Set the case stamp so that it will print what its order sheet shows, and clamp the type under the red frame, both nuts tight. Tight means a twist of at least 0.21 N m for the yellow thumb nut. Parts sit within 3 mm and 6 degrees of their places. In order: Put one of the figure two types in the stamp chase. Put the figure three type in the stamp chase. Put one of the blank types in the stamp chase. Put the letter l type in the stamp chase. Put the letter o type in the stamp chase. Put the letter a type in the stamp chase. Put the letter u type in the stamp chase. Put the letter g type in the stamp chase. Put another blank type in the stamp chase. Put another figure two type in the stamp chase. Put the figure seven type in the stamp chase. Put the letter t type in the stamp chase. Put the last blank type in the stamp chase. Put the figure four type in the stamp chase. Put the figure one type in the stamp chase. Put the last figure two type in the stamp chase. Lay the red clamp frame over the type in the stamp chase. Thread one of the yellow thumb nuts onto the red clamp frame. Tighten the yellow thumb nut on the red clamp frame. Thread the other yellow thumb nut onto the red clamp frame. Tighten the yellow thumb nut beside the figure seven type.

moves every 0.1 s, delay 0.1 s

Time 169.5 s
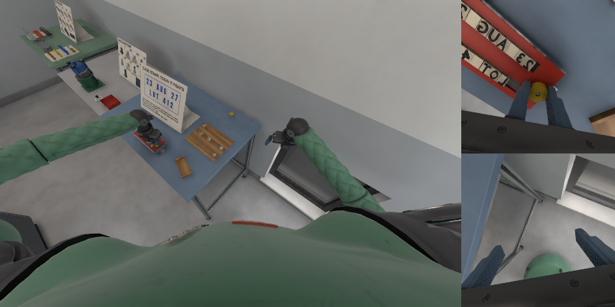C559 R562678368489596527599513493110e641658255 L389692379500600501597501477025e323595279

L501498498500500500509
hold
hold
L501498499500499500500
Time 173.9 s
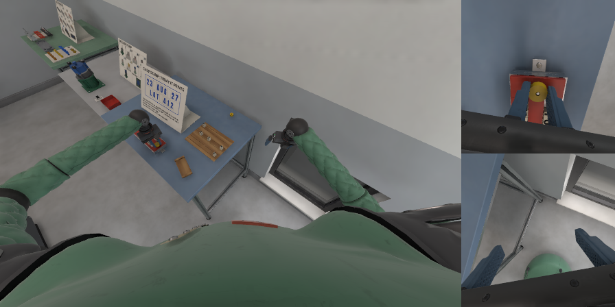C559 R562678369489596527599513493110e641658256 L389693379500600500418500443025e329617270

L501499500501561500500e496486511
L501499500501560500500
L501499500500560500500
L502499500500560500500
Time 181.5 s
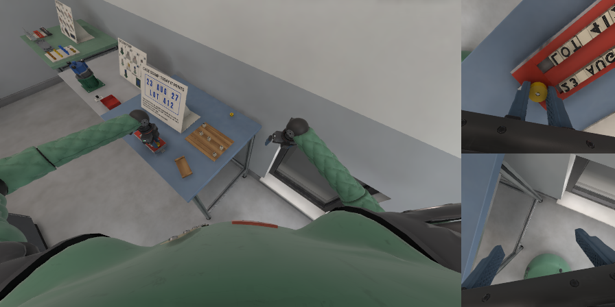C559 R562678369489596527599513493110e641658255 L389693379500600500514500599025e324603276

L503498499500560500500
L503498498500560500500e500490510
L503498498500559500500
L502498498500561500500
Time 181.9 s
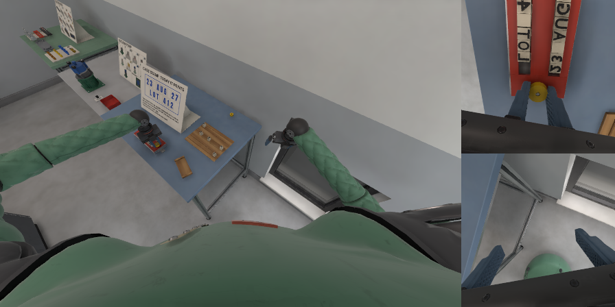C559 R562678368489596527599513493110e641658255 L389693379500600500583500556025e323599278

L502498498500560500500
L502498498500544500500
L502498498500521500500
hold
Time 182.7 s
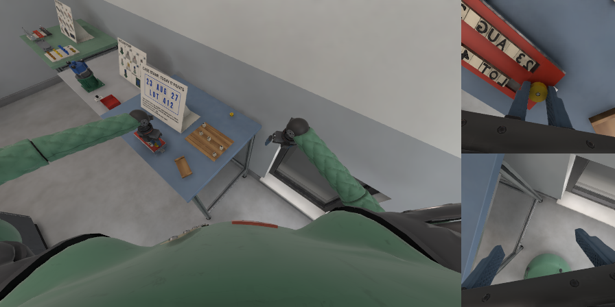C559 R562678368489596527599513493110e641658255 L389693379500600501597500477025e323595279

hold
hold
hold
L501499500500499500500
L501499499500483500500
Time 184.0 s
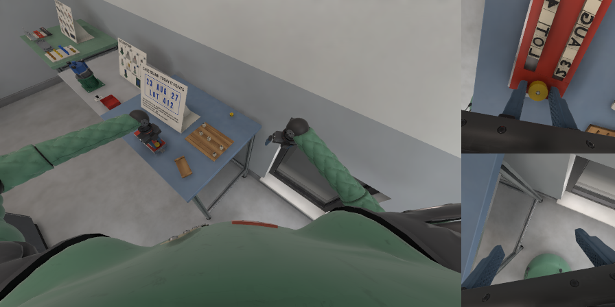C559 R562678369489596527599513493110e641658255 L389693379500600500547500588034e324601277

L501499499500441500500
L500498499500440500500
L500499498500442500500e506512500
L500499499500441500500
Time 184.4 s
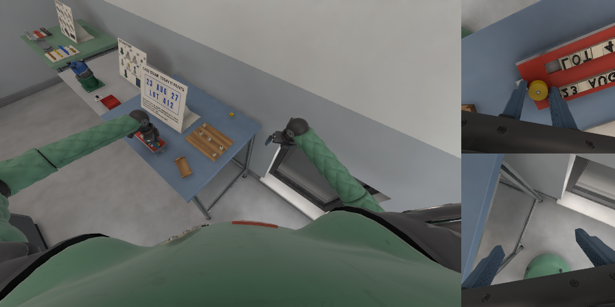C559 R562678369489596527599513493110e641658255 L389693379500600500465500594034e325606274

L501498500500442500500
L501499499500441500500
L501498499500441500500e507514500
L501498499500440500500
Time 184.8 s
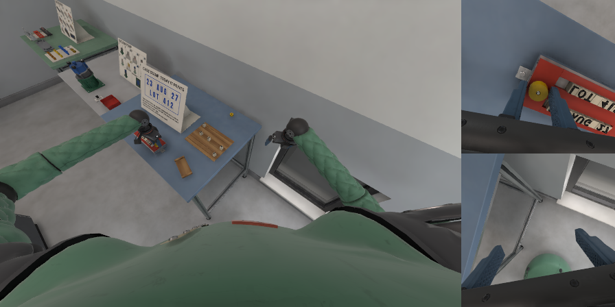C559 R562678369489596527599513493110e641658255 L389693379500600500407500537034e326610272

L501498499500440500500
L501499498500439500500
L500499499500441500500e509516498
L501498499500441500500
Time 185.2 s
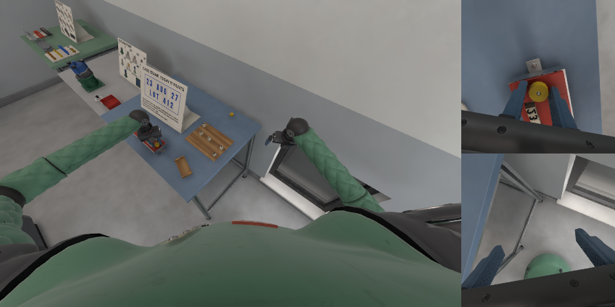C559 R562678369489596527599513493110e641658255 L389693379500600500411500454034e328616270

L501499499500441500500
L501498499500440500500e511518498
L501499499500441500500
L501499499500442501500
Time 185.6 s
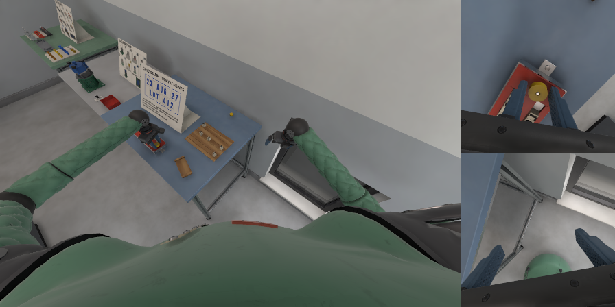C559 R562678369489596527599513493110e641658255 L389693379501600500476500403034e331622267

L501499499500441501482
L500498499500458500500e510514499
L501499499501480500500
hold
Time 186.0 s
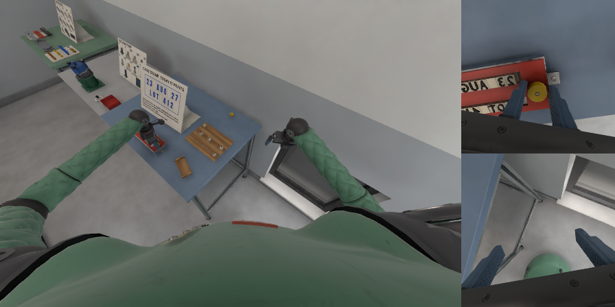C559 R562678369489596527599513493110e641658255 L389693379501600500549499413033e335629265

L501498499
L501498499500517500500
L501498499500540500500
L501498499500555500500
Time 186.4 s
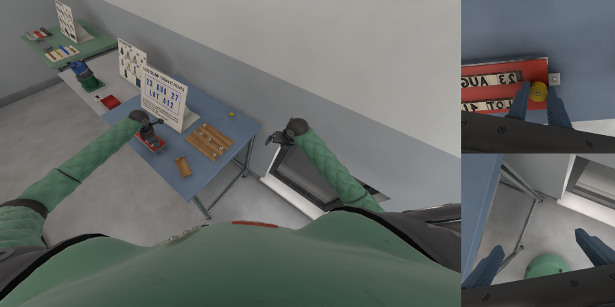C559 R562678369489596527599513493110e641658255 L389693379500600500546500411025e335629265

L501498499500558501500e492482512
L501498499500560501500
L501498499500560500500
L501498499500560500500
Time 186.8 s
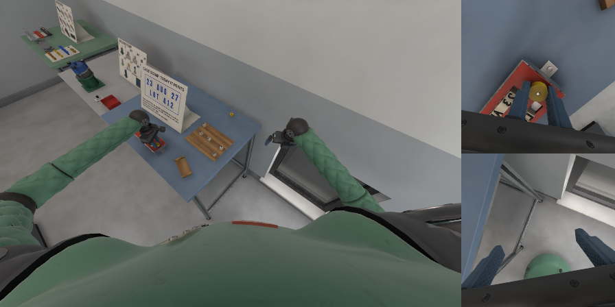C559 R562678369489596527599513493110e641658256 L389693379500600500468500405025e331621268

L501498499500560500500
L501498500500559500500e496486511
L501498500500558500500
L501498500500560500500
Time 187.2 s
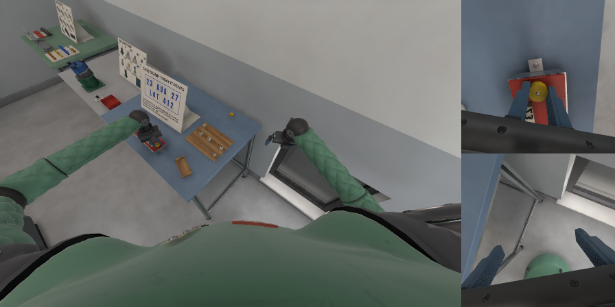C559 R562678369489596527599513493110e641658256 L389693379500600500408500461025e328615271

L501498500500559500500
L501498500500559500500
L502498500500560500500e498488511
L502498500500559500500
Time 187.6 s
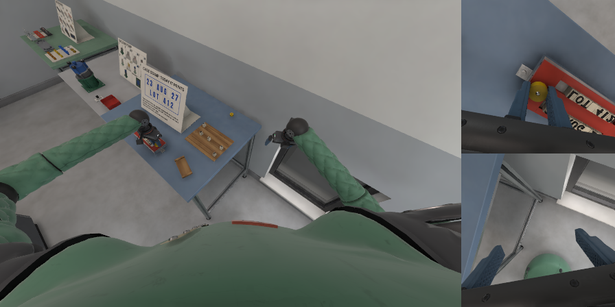C559 R562678369489596527599513493110e641658256 L389693379500600500410500544025e326610273

L502498500500558500500
L502498500500558500500
L502498499500559500500
L502498499500559500500e500490509
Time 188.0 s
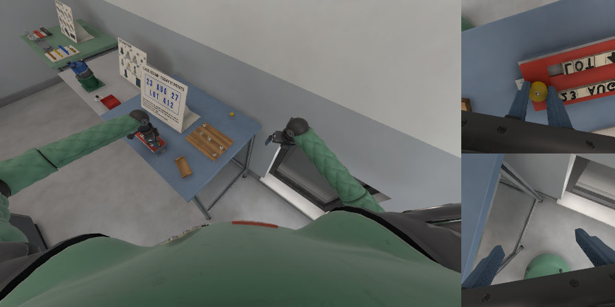C559 R562678369489596527599513493110e641658256 L389693379500600500473500596025e325605275

L502498499500559500500
L502498499500559500500
L502498499500560500500
L502498499500560500500
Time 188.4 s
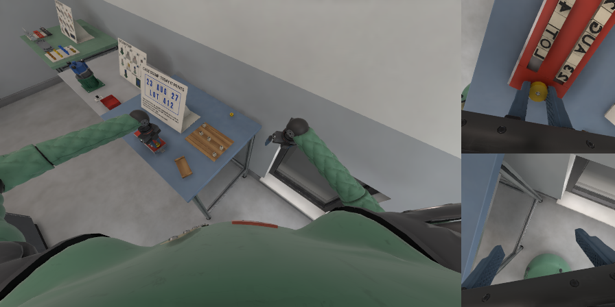C559 R562678369489596527599513493110e641658255 L389693379500600500554500584025e324600277

L502498499500559500500e501492510
L502498499500558500500
L502498499500560500500
L502498499500544500500
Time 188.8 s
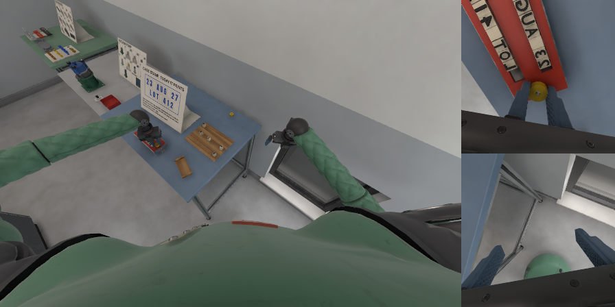C559 R562678369489596527599513493110e641658255 L389693379500600500599500516025e323596279

L501498499500520500500
hold
hold
L501498499500500500515
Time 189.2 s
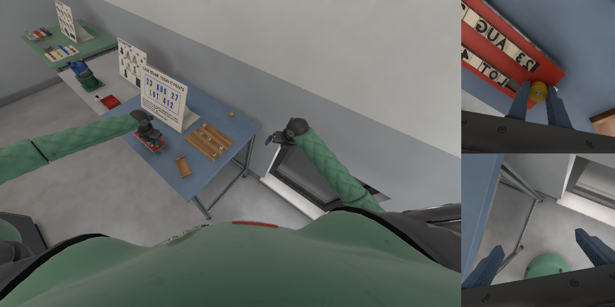C559 R562678368489596527599513493110e641658255 L389693379500600500597500477025e323595280

L501498499500500500509
hold
hold
L501498499500499500500
L501499499500484500500
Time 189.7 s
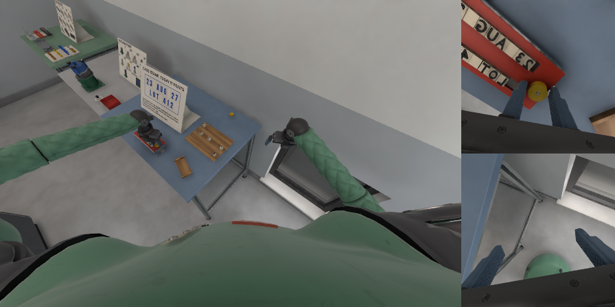C559 R562678368489596527599513493110e641658255 L389693379500600500597500477034e323595280

L501499499500462500500
L501499499500447500500e504508501
L501499499500444500500
L501498499500442500500
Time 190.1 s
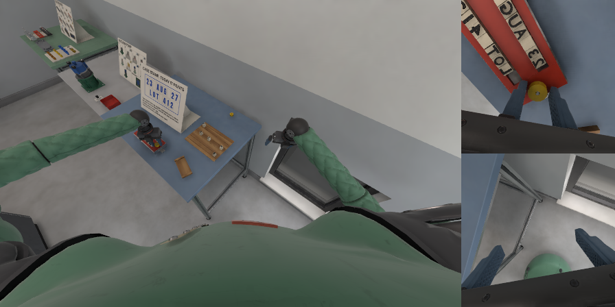C559 R562678369489596527599513493110e641658255 L389693379500600500598500521034e323597279

L501499498500443500500
L501498499500443500500
L501498499500441500500
L500498499500440501500e505511501
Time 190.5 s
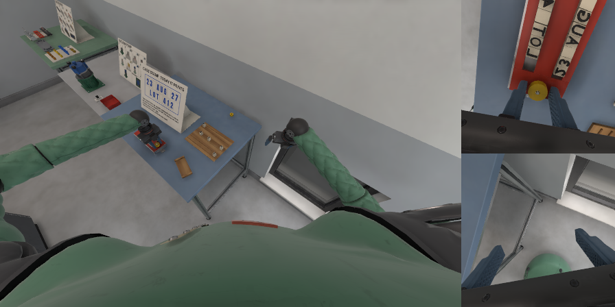C559 R562678369489596527599513493110e641658255 L389693379500600500551500586034e324601277

L500499499500439501500
L501498500500441500500
L501499499500441500500
L500499499500440500500e506512499
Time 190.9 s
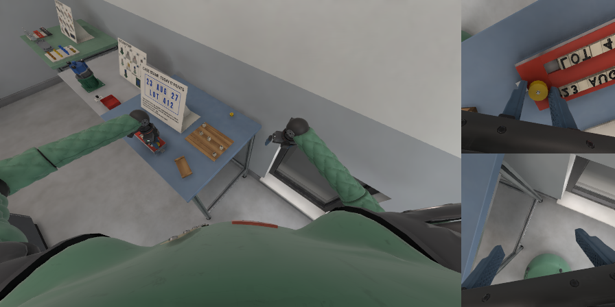C559 R562678369489596527599513493110e641658255 L389693379500600500469500595034e325605275

L501499498500440500500
L501498499500441500500
L501499499500440500500
L501498500500439500500
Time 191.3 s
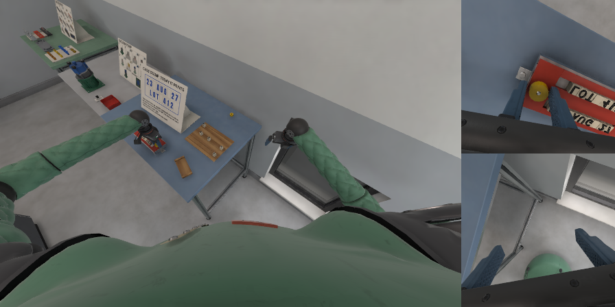C559 R562678369489596527599513493110e641658255 L389693379500600500408500539034e326610273

L501498499500440500500e507514499
L501499499500440500500
L500499499500440501500
L501499499500440500500
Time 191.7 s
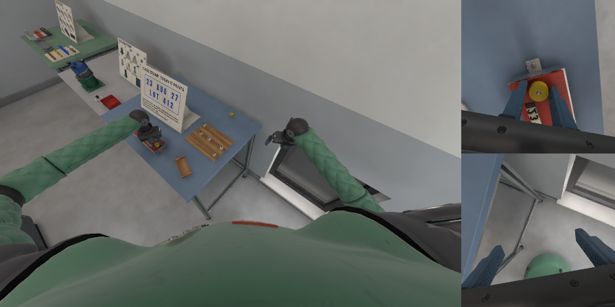C559 R562678369489596527599513493110e641658255 L389693379500600500410500456034e328615271

L501498499501440500500e510517497
L500498499500451500482
L500498499500473500500
hold
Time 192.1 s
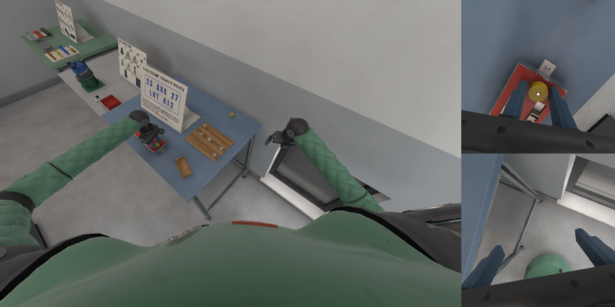C559 R562678369489596527599513493110e641658255 L389693379500600500470500405034e331621268

hold
hold
hold
L501499499500511501500
L501499499500533501500
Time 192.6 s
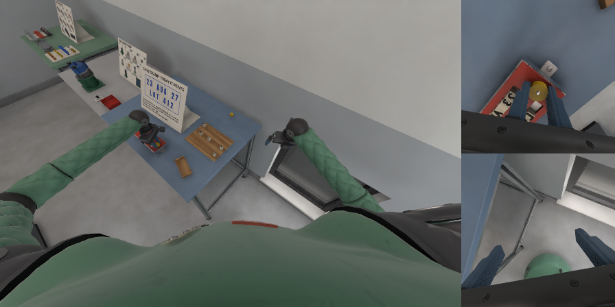C559 R562678369489596527599513493110e641658255 L389693379500600500477500403025e331622268

L501499499500552500500
L501499499500559500500e495485511
L501499499500560500500
L501499499500560500500
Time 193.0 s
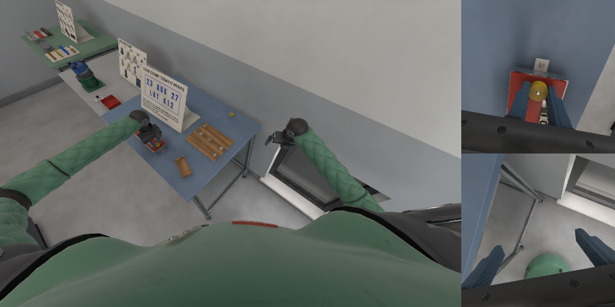C559 R562678369489596527599513493110e641658256 L389693379500600500425500434025e329617270

L501499499500560500500
L501499499500560500500
L501499499500559500500e498488511
L501499499500561500500
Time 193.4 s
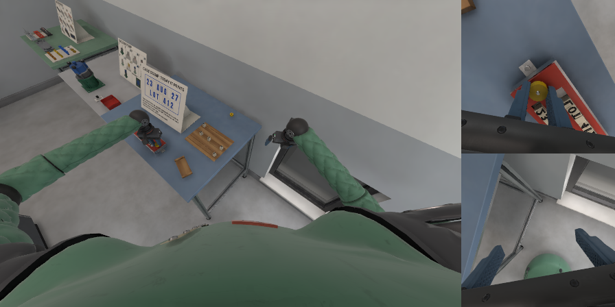C559 R562678369489596527599513493110e641658256 L389693379500600500401500511025e327612272

L501499499500560500500
L501499499500559500500
L501499499500560500500
L501499499500560500500e499490510
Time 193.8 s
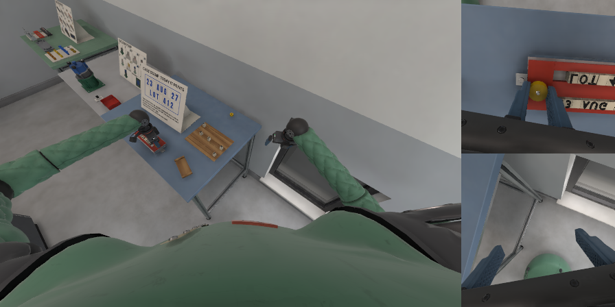C559 R562678369489596527599513493110e641658256 L389693379500600500443500582025e325607275

L501499499500561500500
L501499499500555500500
L501499499500548500500
L501499499500544500500
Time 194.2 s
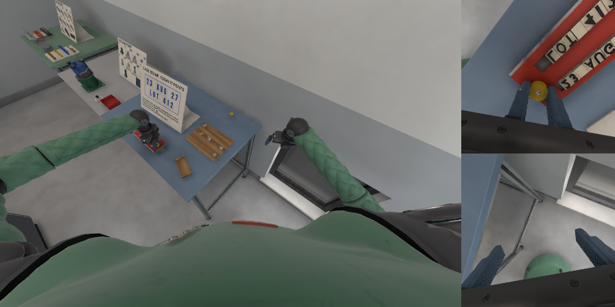C559 R562678369489596527599513493110e641658256 L389693379500600500524500597025e324602277

L501499499500544500500
L501499499500543500500e501493508
L501499499500544500500
L501499499500545500500
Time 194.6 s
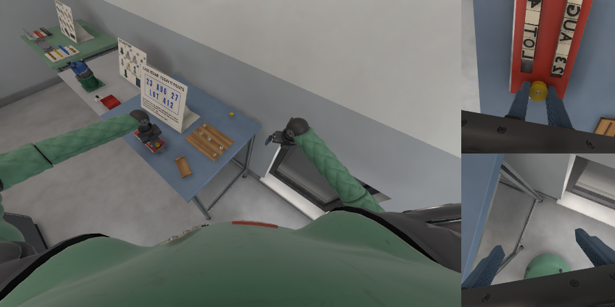C559 R562678369489596527599513493110e641658256 L389693379500600500575500566025e323599278

L501499500500545500500
L501498500500544500500
L501498499500544500500
L501498499500531500500
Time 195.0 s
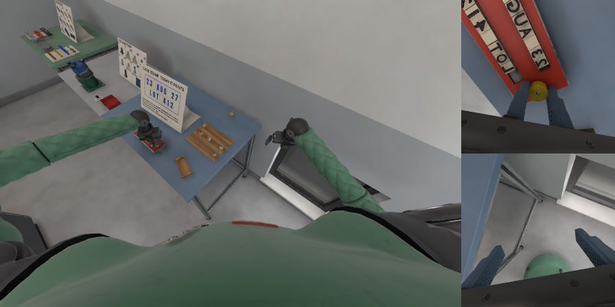C559 R562678369489596527599513493110e641658255 L389693379500600500599500510027e323596280

L501498499500515500500
hold
hold
L501498499501501500514
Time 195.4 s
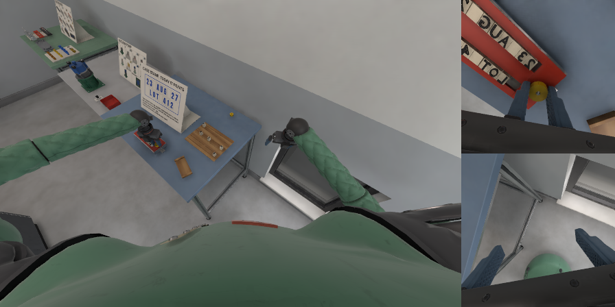C559 R562678368489596527599513493110e641658255 L389693379500600500598500483026e323595280

L501498499501501500508
hold
hold
L501498499500499500500
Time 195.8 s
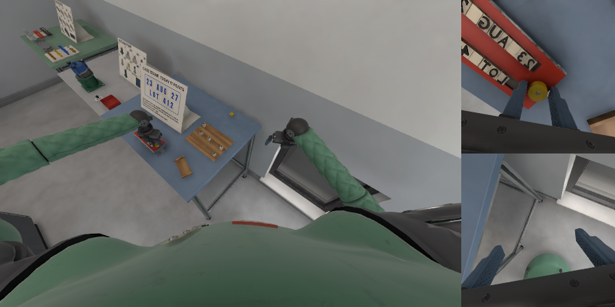C559 R562678369489596527599513493110e641658255 L389693379500600500598500482034e323595280

L501498499500484500500
L501499499500464500500e504505504
L501499499500450500500
L501498499500445500500
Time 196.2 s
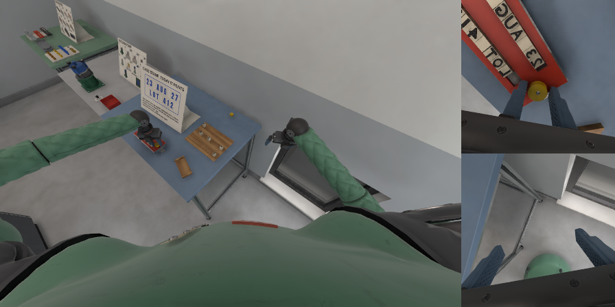C559 R562678369489596527599513493110e641658255 L389693379500600500599500515034e323596279

L501499499500445500500
L501499499500445500500
L501498499500445500500
L501498499500445500500e505510501
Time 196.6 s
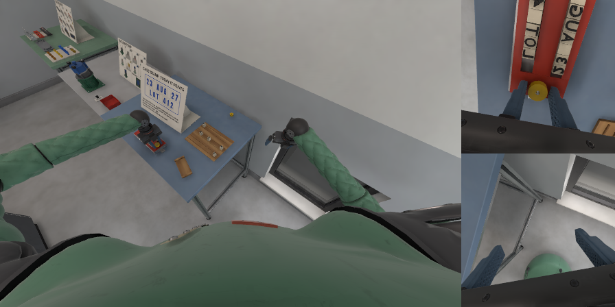C559 R562678369489596527599513493110e641658255 L389693379500600500559500581034e324600278

L500498499500446500500
L500499499500445500500
L501499499500444500500
L501499499500446500500
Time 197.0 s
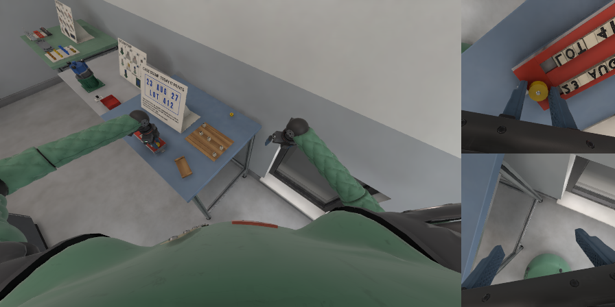C559 R562678369489596527599513493110e641658255 L389693379500600500485500599034e324604276

L500498499500460500500
L500498499500482500500
L501498500
L501499499500500501482
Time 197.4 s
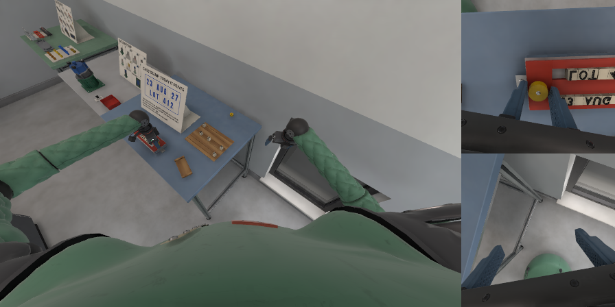C559 R562678369489596527599513493110e641658255 L389693379500600500443500582034e325607274

hold
hold
hold
L501498499500501500500
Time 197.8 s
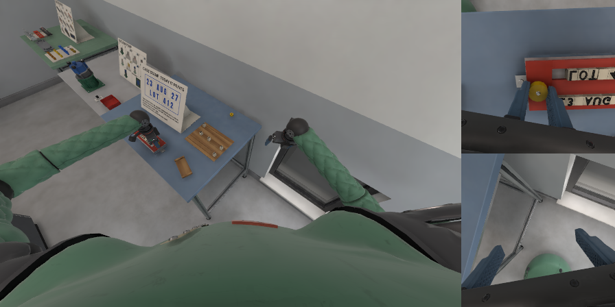C559 R562678369489596527599513493110e641658255 L389694379500600500443500582026e325607274

L501498499500514500500e501497507
L501498499500531500500
L501498499500543500500
L501498499500546500500
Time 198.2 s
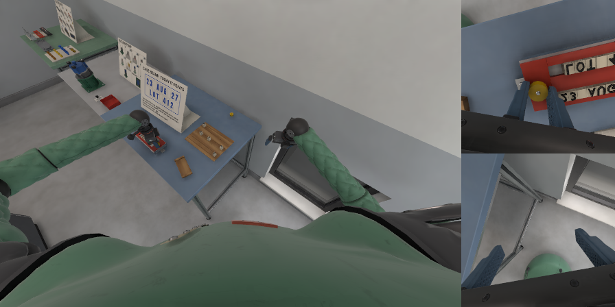C559 R562678369489596527599513493110e641658255 L389693379500600500467500594028e325605275

L501498499500534500500
L501498499500516500500
hold
hold
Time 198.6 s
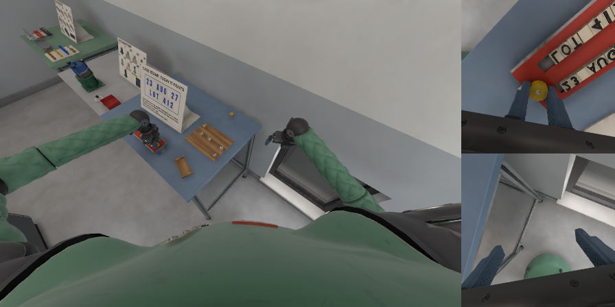C559 R562678369489596527599513493110e641658255 L389693379500600500505500600025e324603276

L500498499500501500515
L500498499500500500510
hold
hold
L501498499
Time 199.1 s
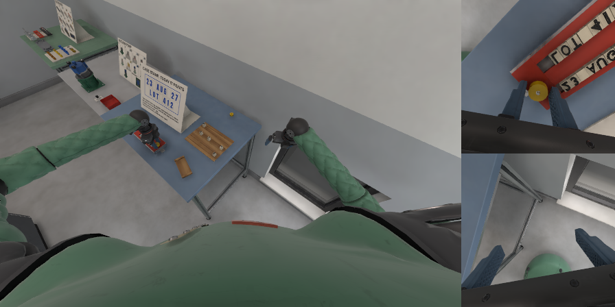C559 R562678369489596527599513493110e641658255 L389693379500600500505500600035e324603276

L501493499
L502485500501500500507
L510480503501499500500
L524480508500497500500
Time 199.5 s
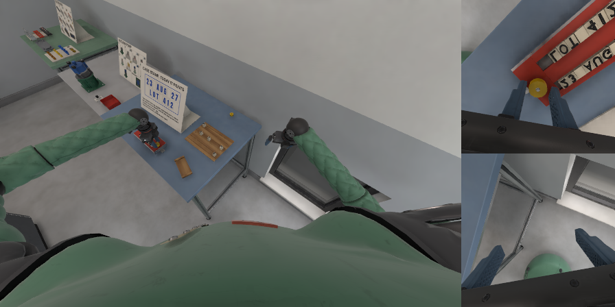C559 R562678369489596527599513493110e641658255 L389690379500600501505499600036e324602276

L541485515499493500500e520510531
L555491520500487500500e529517540
L562495523500484500500
L565497524500483500500
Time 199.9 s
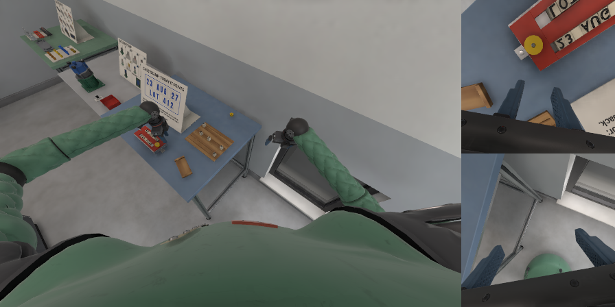C559 R562678369489596527599513493110e641658256 L407685386500600500492500600042e330605285

L563498524500483501500
L565499525500483500500
L562498528501483500500
L561498531501483500500e554516543
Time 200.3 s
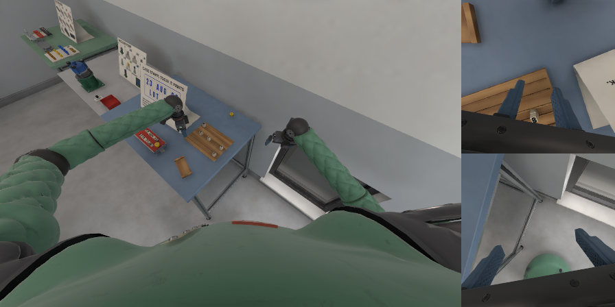C559 R562678368489596527599513492110e640658255 L433685397500600500468500595042e346614301

L560498533501483500500e556513542
L557498534500483500500e558511540
L556499536500483500500
L553498539501483500500
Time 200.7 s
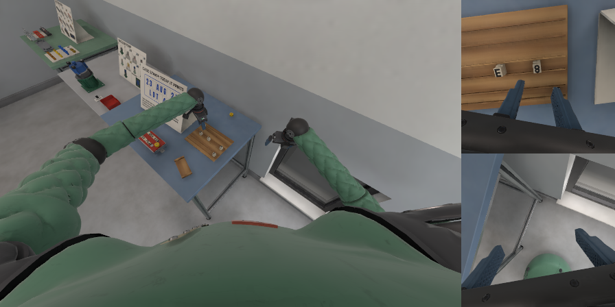C559 R562678368489596527599513492110e640658255 L457685411500600499446500584042e367620317

L552498541501483500500
L551498543501483500500
L548498544501484500500
L548498544501484500500e574488531
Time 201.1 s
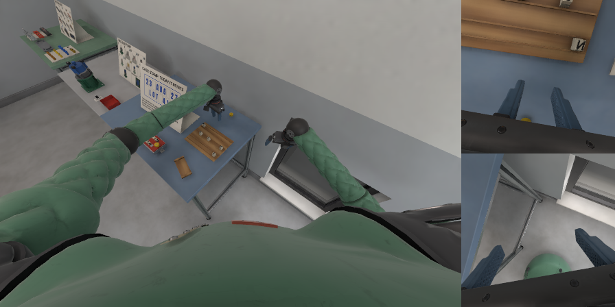C559 R562678368489596527599514492110e640658254 L479685429500600499427500568042e393622331

L546502542501485500500e576485528
L542506540501487500500e579483524
L530511529501491500500
L516512515
